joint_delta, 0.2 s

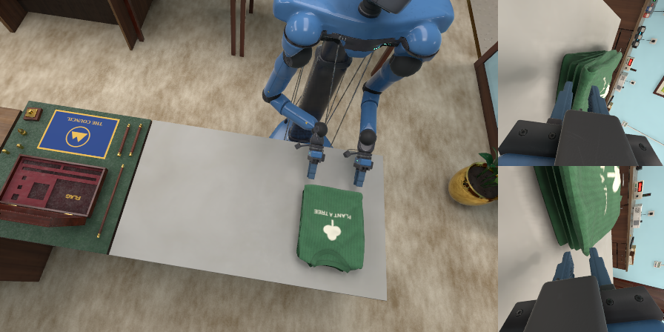R joints -47 -20 125 -47 -67 -35, 428 -67 94, 86 -8 -51, 51 -4 86, 28. L joints -12 -28 130 -9 -43 101, 448 162 93, 86 -7 -51, 51 -5 86, 28. Torso joints 611. Base. Camera 945 -387 1396, -39 1 -92, -7 100 4

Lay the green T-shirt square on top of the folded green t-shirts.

R503502534534461462500 L505502533518439482500 B500500500
